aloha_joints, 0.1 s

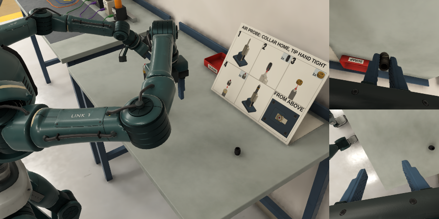R joints 100 49 -89 99 -82 97 -25, 470 -230 261, 0 0 -100, 97 -24 0, 66. L joints 82 31 -97 66 65 -49 43, 691 209 115, 57 -4 -82, 7 100 0, 18. Torso joints 466. Base. Camera 30 -886 850, 42 66 -62, 81 -58 -7
[1.438, 0.542, -1.696, 1.157, 1.126, -0.854, 0.755, 0.17, 1.738, 0.849, -1.548, 1.728, -1.438, 1.697, -0.435, 0.60, 0.466, 0.000, 0.000, 0.000]

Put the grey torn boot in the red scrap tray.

[1.439, 0.601, -1.710, 1.224, 1.103, -0.864, 0.809, 0.00, 1.734, 0.850, -1.550, 1.731, -1.443, 1.692, -0.434, 0.60, 0.469, 0.004, 0.002, -0.026]
